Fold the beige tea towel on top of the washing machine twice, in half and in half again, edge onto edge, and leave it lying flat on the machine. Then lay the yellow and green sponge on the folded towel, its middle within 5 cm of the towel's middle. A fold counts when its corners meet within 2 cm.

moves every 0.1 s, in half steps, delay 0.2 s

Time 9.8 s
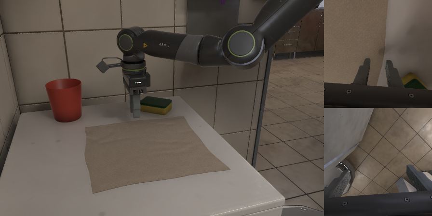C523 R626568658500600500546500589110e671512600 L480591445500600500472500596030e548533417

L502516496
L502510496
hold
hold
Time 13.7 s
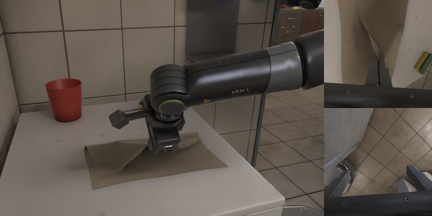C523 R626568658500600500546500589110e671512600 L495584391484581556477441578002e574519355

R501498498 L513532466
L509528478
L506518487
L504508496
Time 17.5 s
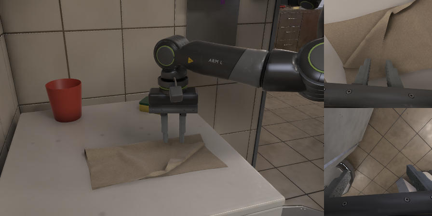C523 R626568658500600500546500589110e671512600 L507590404503600500400503506028e572535373

L500516500
L501510498
hold
hold
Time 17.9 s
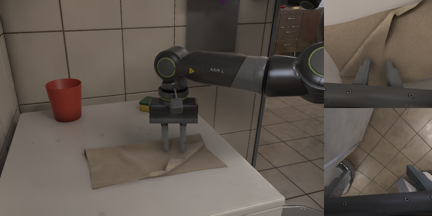C523 R626568658500600500546500589110e671512600 L508595403503600500400503506028e574536374

hold
L501500498500500500490
L501500498500500500472
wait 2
L501498498
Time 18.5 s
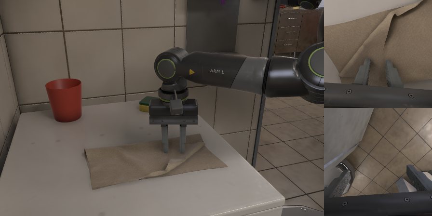C523 R626568658500600500546500589110e671512600 L508595403503600500400503506024e574537375

hold
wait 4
L503498499502500501528
L504496500
L508496497499500502500
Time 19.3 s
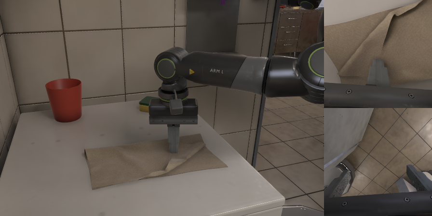C523 R626568658500600500546500589110e671512600 L508595403503600500400503506000e574537375

L510498498499500502500
L510500498
L507502499
L504502497
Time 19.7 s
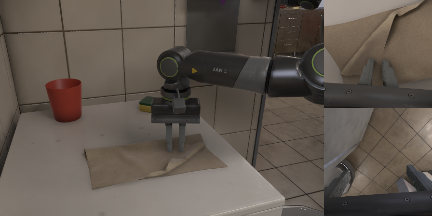C523 R626568658500600500546500589110e671512600 L509594403502600500400502506024e575537374

L501504498
hold
hold
hold
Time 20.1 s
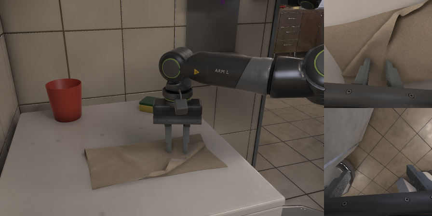C523 R626568658500600500546500589110e671512600 L510595403502600500400502506028e576537373

hold
L501500498
L501502498
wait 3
L501502498501500503490
L503502499502500505490
L510502498500500504490
L515502496501500503490
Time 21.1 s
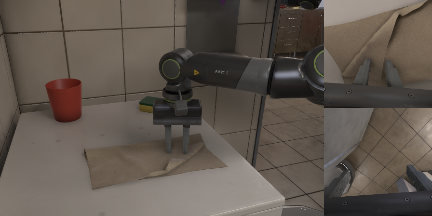C523 R626568658500600500546500589110e671512600 L509595403501600500400501506028e576537373

L515502496502500501491
L513502496500500500491
L509502496500500500491
hold
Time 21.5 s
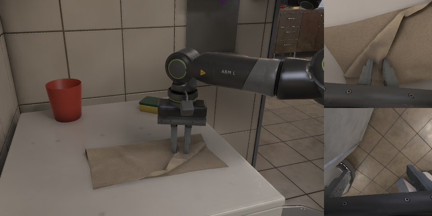C523 R626568658500600500546500589110e671512600 L512595403499600501400499506018e579537372

L502502496500500500495
hold
hold
hold
